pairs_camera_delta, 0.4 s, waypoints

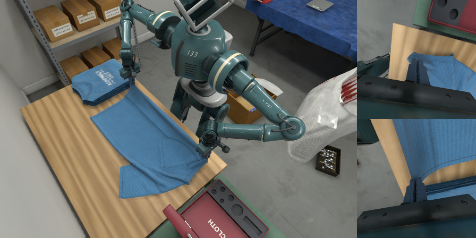R -281 -220 1376, 0 61 79, -77 50 -39, 4. L 138 177 1080, 3 64 76, -76 52 -40, 3. Base. Camera 1871, 0 -60 -80

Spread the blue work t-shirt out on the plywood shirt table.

R: position x=+31 y=+7 z=+54 rotation rx=-3.6 ry=-3.5 rz=+2.6 grip=-2 | L: position x=+32 y=+7 z=+55 rotation rx=-4.0 ry=-3.1 rz=+2.4 grip=-3 | base forward=+0 left=+0 turn_left=+0.0
